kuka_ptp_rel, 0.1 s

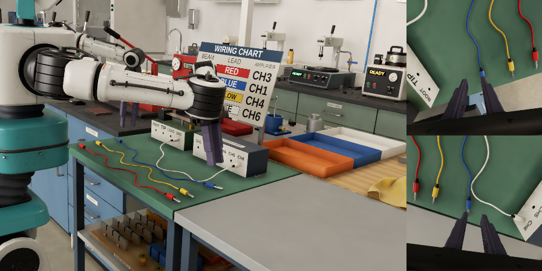R joints 82 40 -81 94 -107 104 -51, 506 -263 80, 5 -24 -97, 98 20 0, 30. L joints 100 35 -107 91 88 -88 131, 516 236 80, 5 23 -97, -97 24 0, 30. Torso joints 379. Base. Camera -318 -1102 471, 65 71 -26, 75 -66 6

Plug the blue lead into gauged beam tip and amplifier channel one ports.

R: PTP_REL {A1 0.92, A2 0.25, A3 -1.36, A4 0.39, A5 1.23, A6 -0.24, A7 3.22}
L: PTP_REL {A1 0.08, A2 0.87, A3 -0.12, A4 0.46, A5 0.32, A6 -0.36, A7 2.54}
